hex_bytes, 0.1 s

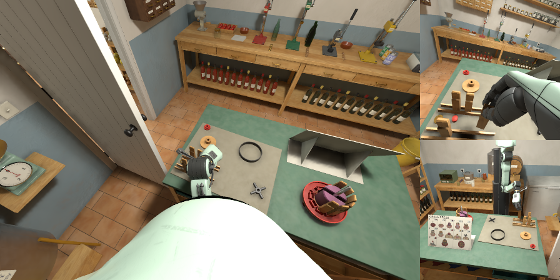R -27 700 402, -26 94 23, 66 0 75, 3, tips 19 44 148, 31 65 150, 9 67 150, -13 51 67. Base. Camera 895, 0 80 60, 100 0 0

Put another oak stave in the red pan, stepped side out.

7408D676E78A7FB953FFF800800800800800800800800800800800800800800800
